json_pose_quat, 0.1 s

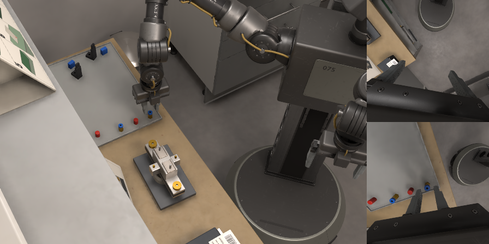R 211 -572 58, 0 0 -100, -60 80 0, 30. L 457 -19 342, 0 0 -100, 0 100 0, 110. Base. Camera 1225 -267 1502, -56 -11 -82, -25 97 5
{"right": {"position": [0.211, -0.572, 0.058], "rotation": [0.001, 0.313, -0.950, 0.002], "gripper": 0.030}, "left": {"position": [0.457, -0.019, 0.342], "rotation": [0.000, 0.000, -1.000, 0.000], "gripper": 0.110}, "base": [0.000, 0.000, 0.000]}

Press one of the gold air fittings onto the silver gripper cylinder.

{"right": {"position": [0.211, -0.573, 0.037]}, "left": {"position": [0.457, -0.020, 0.342]}}
